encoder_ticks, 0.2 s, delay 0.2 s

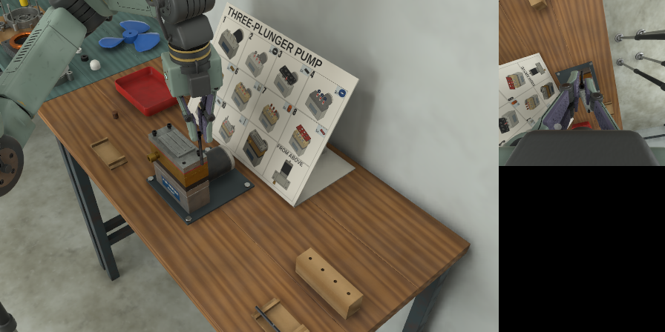R joints -36 110 60 112 -121 -107 18, 564 -169 257, 1 -1 -100, -97 25 -1, 9. Torso joints 617. Base. Camera 246 -791 826, 41 60 -69, 82 -57 -1
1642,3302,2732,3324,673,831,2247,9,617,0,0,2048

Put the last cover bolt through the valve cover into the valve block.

1556,3294,2699,3373,642,824,2291,6,617,0,0,2048
